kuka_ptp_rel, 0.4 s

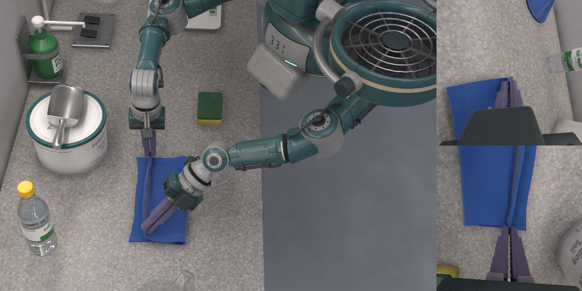R joints 77 24 -82 66 -102 87 -5, 425 -142 39, 0 1 -100, 73 -68 -1, 3. L joints 76 9 -100 55 -131 36 -62, 569 24 43, 68 -22 -70, 47 -59 65, 2. Torso joints 620. Camera 1048 695 1278, -46 -45 -76, -72 69 3

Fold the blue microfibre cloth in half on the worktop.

R: PTP_REL {A1 -1.05, A2 -0.94, A3 -0.34, A4 -3.91, A5 -0.42, A6 -1.78, A7 -2.80}
R: GRIP(5.5)
L: PTP_REL {A1 -2.42, A2 -3.12, A3 -0.14, A4 -6.13, A5 -2.74, A6 -4.04, A7 0.87}
L: GRIP(0.0)
